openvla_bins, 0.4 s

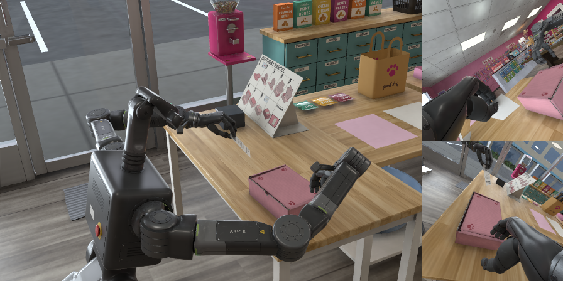R 342 177 1514, -12 86 50, -19 -51 84, 57, tips 15 11 124, 21 83 125, 4 82 125, -12 83 122, -28 85 109. L 78 -20 1797, 73 65 23, -67 61 42, 0, tips 15 -42 123, 21 -53 125, 4 -53 124, -12 -50 121, -27 -51 109. Base. Camera 1738, -5 -89 -45

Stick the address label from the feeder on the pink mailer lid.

129 128 128 128 128 128 150 128 128 128 128 128 128 128 128 128 128 128 128 128 128 128 129 128 128 129 128 128 0 128 128 128 128 128 128 128 128 128 128 128 128 128 128 128 122 100 140
